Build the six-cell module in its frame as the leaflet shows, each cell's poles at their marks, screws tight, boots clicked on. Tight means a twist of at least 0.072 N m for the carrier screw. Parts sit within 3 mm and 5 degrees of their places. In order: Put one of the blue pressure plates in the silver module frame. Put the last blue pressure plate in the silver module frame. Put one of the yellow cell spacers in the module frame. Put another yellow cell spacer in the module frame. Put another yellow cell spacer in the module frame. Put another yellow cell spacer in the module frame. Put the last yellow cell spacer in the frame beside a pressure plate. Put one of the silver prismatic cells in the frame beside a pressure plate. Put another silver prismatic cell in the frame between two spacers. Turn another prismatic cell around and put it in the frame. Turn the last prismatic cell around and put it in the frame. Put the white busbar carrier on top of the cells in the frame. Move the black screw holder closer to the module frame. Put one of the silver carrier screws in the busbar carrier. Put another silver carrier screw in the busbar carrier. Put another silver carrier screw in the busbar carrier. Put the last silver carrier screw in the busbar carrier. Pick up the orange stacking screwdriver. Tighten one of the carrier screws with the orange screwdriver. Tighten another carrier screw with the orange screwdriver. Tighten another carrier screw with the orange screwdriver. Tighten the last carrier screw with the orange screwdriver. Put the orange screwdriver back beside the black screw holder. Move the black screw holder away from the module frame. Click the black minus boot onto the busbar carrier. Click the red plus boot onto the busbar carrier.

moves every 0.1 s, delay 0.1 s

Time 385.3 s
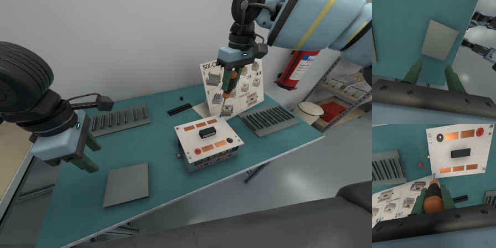C546 R540560351501600499407500463029e598517302 L445572288500600500536500407052e375533257 E491547

R499505501500557499500
R499505501500558499500
R499505501500558500500
R499505502500558500500e500493497
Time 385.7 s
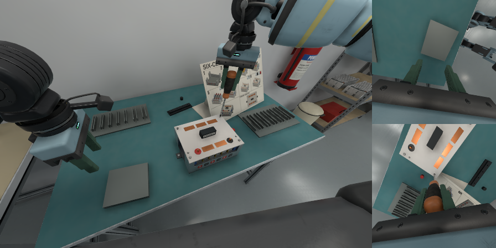C547 R539560351500600499411500546029e598515301 L445572288500600500536500407052e376533257 E491547

R499505502500558499500
R499505502500558499500
R500504502500553500500
R501499501500533500500
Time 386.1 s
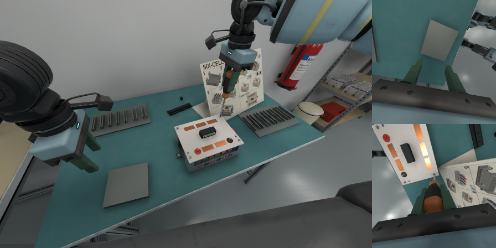C547 R539560351499600500488500599029e597511300 L445572288500600500536500407052e376533257 E491547

R501495500500509500500
R500494500500479500500
R500497499500455500500
R500500499500445500500e501506502
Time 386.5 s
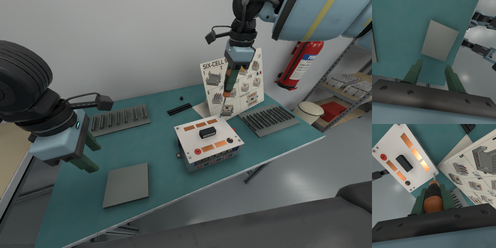C547 R539559351498600500493500600029e597510299 L445572288500600500536500407052e375533257 E491547

R501500499500444500500
R501500499500444500500
R501500499500443500500e501506502
R502500500500443500500
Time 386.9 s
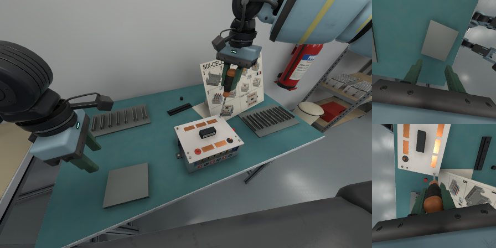C547 R539559351499600499420500560029e597514301 L445572288500600500536500407052e375533257 E491547

R502500500500443500500
R501500500499443501500e500503501
R501500500499443500500
R501499501500444500500
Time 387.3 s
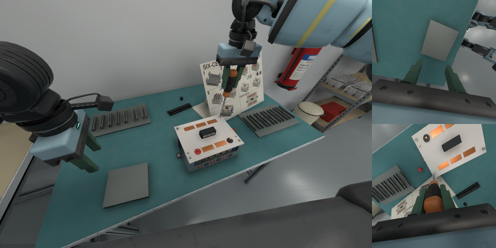C547 R540559351501600498405500467029e597516302 L445572288500600500536500407052e375533257 E491547

R501500501500444501500
R501500501500444501500
R501500501500443500500
R500500501500443500500e500503501
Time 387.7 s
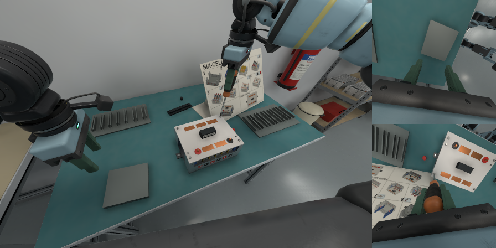C547 R540559351501600500453500412029e598519302 L445572288500600500536500407052e375533257 E491547

R500501501499443500500
R500500502500443500500
R499500501500442501500
R499500501500443501500e500502501
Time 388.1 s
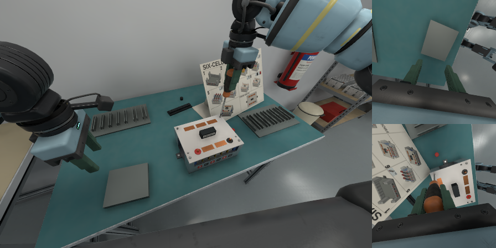C547 R540559352501600501537500407029e598521303 L445573288500600500536500407052e375533257 E491547

R499500501500444500500
R499499500500443500500
R498500500500447500500
R499501500499467500500
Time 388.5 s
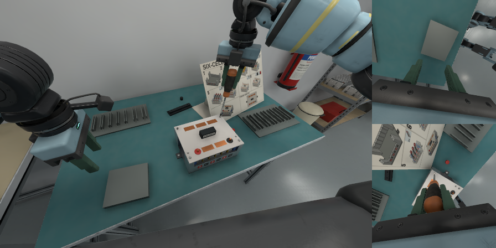C547 R540559352500600502595501468029e598522303 L445572288500600500536500407052e375533257 E491547

hold
R500499500500498500500
hold
hold
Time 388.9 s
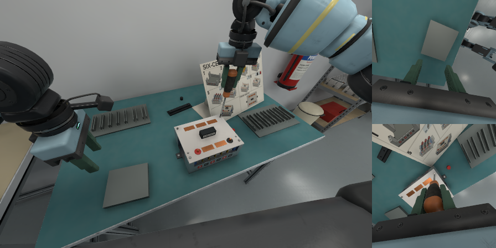C547 R540559352500600501600500497029e598523304 L445572288500600500536500407052e375533257 E491547

R500505501
R500510501500504500500
R501508501500524500500e502500500
R501505500500546499500e500497498
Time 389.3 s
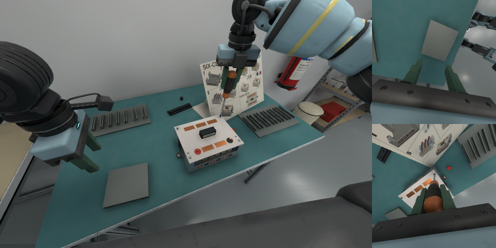C547 R540560352500600501600500495029e598524304 L445572288500600500536500407052e375533257 E491547

R501505500500556499500e501497498
R501505500500557499500e500497499
R501505500500557500500e501498499
R501505499500557500500e501497499
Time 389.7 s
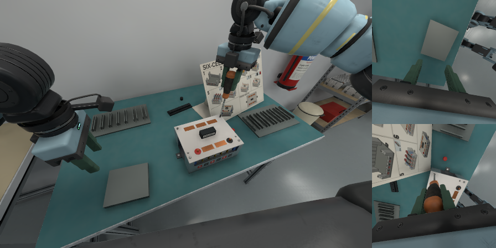C547 R540560352501600501569500427029e598522304 L445573288500600500536500407052e375534257 E491547

R501505499500557500500
R500505499500557499500
R500505499500558499500
R500505499500558499500
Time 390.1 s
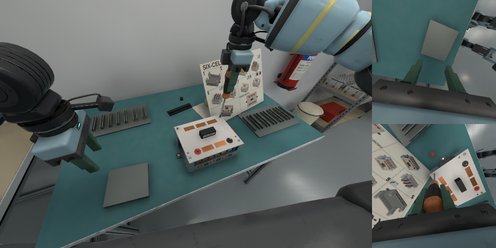C547 R540561352502600500489500401029e598521303 L445573288500600500536500407052e375534257 E491547

R500505500500557500500e502495497
R499505500500557499500
R498505500500557499500
R499505500500558499500
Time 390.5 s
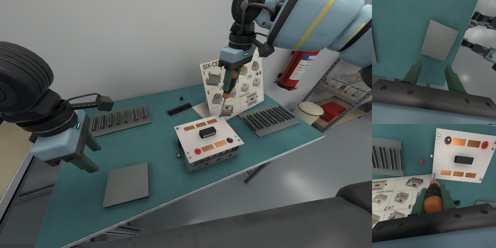C546 R540560351501600498418500443029e597518302 L445572288500600500536500407052e375533257 E491547

R499505501500558499500
R499505501501558499500
R499505501501557499500e502495497
R499505502500558499500e500493497
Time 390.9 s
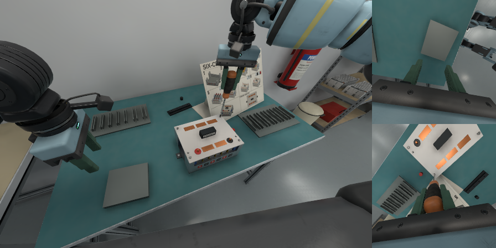C546 R540560351500600498404501526029e597516302 L445572288500600500536500407052e375533257 E491547

R499505502500558499500e499494498
R499505502500557499500e500496498
R500505502500558499500e501495497
R500504502500554500500e501494497
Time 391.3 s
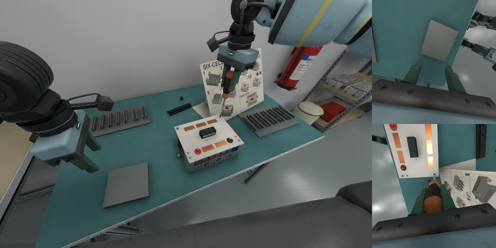C546 R539560351499600499458501591029e597513301 L445572288500600500536500407052e376533257 E491547

R500499501500533500500
R500495501500508499500
R500494500500478500500
R500497498500455500500
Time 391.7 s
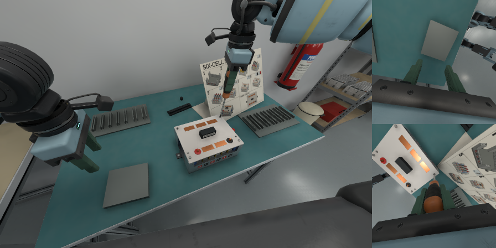C547 R539560352499600499505501600029e597511300 L445573288500600500536500407052e375533257 E491547

R501500498500446500500
R501500499500444501500
R501500499500444501500e500506503
R501500499500443500500
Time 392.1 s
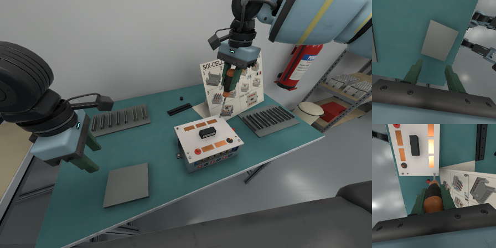C547 R539559351499600498435501576029e597514301 L445572288500600500536500407052e375533257 E491547

R501500499500443500500
R501500500500443501500e500504502
R502500501500444501500
R502500501500443500500
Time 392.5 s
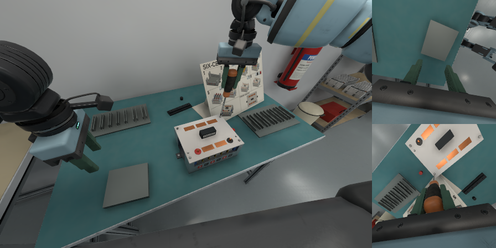C547 R540559351500600498400500500029e597516302 L445572288500600500536500407052e375533257 E491547

R501501501500443500500
R501500501499443500500e499502501
R501499501499444500500
R500499501500444501500
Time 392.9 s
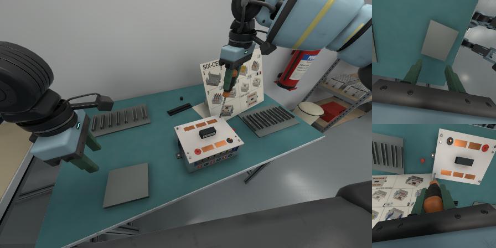C547 R540559351502600499436500423029e597518302 L445572288500600500536500407052e375533257 E491547

R500500501500443501500
R500500501500444501500
R500500501500443500500e499503502
R500501501500443500500
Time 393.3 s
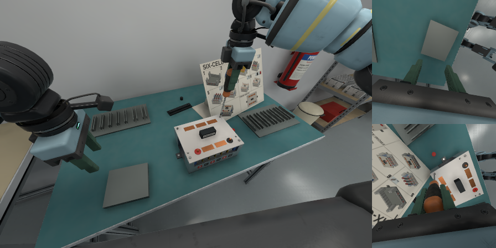C547 R540559352501600501516501401029e598521303 L445572288500600500536500407052e375533257 E491547

R499500501499443500500
R499500501499443500500e499503501
R498500501500443501500
R499500500500447501500
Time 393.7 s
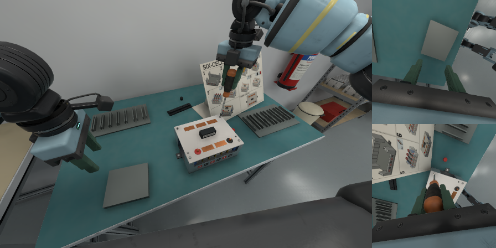C547 R540559352501600501586500448029e597522304 L445572288500600500536500407052e375533257 E491547

R499500500500467500500
R500500500500489500500
R500499500500498500500
hold
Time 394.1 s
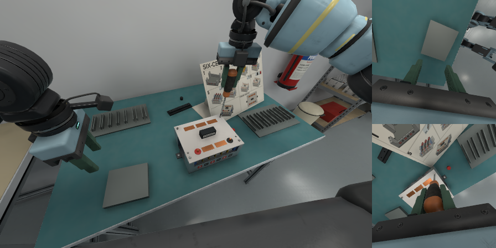C547 R540559352500600502600501497029e598524304 L445572288500600500536500407052e375533257 E491547

R500501500
R500506500
R500511500500504500500
R500508500500523500500
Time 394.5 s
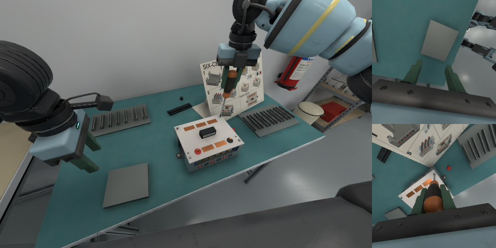C547 R540560352499600502600501496029e598524304 L445572288500600500536500407052e376533257 E491547

R501507500500544499500e500498500
R501507500500554499500e500497500
R501507500500556500500e501497499 Le500500500
R501507500500556500500e501498499
